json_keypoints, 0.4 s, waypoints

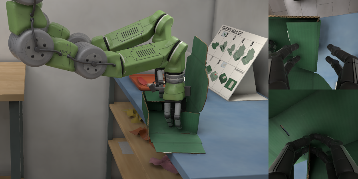R 570 -57 18, 10 -1 -99, 55 83 4, 0, tips 18 -2 145, 18 7 145, -18 -5 141, -18 -18 143. L 578 122 81, 11 -5 -99, 15 99 -3, 71, tips 19 43 147, 18 -44 146, -18 -43 147, -18 43 146. Base. Camera 94 -1412 531, 22 94 -27, 97 -22 5
{"right": {"points": [558.2, -55.4, 137.1, 564.7, -65.6, 17.3, 575.7, -48.9, 18.2], "thumb": [18.2, -1.7, 144.5], "index": [18.4, 7.1, 145.2], "middle": [-18.4, -5.4, 140.7], "ring": [-18.4, -18.0, 142.5]}, "left": {"points": [564.5, 128.1, 200.4, 584.9, 166.9, 79.9, 571.0, 77.3, 82.8], "thumb": [18.5, 42.9, 146.7], "index": [18.4, -43.8, 145.6], "middle": [-18.4, -43.0, 146.9], "ring": [-18.4, 42.7, 146.5]}, "base": [0.0, 0.0, 0.000]}

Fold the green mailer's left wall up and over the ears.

{"right": {"points": [554.6, -56.6, 121.0, 559.8, -67.9, 1.2, 570.7, -51.1, 1.8], "thumb": [18.3, 26.5, 124.6], "index": [18.4, -35.8, 113.1], "middle": [-18.4, -33.5, 117.3], "ring": [-18.4, 15.7, 124.6]}, "left": {"points": [563.7, 123.6, 200.9, 585.1, 168.5, 81.5, 570.4, 73.3, 82.0], "thumb": [18.5, 42.3, 146.6], "index": [18.4, -48.8, 148.6], "middle": [-18.4, -43.8, 146.3], "ring": [-18.4, 42.5, 146.4]}, "base": [-0.5, -0.7, 0.000]}
